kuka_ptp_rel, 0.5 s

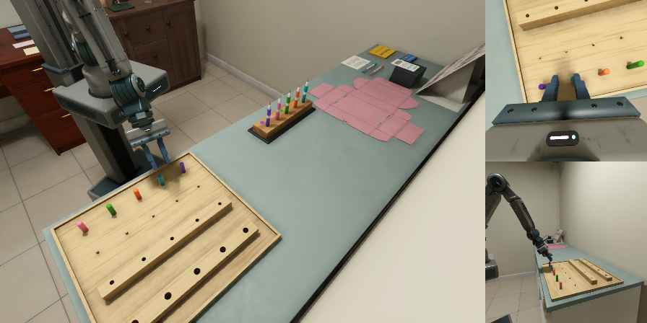R joints 36 26 11 130 33 -10 -33, 498 -224 96, 46 -25 -85, -48 -88 0, 29. Torso joints 517. Camera 942 -566 657, -30 61 -73, 89 46 2

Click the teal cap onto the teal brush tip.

PTP_REL {A1 5.29, A2 3.27, A3 3.87, A4 0.00, A5 -4.52, A6 -3.29, A7 1.61}
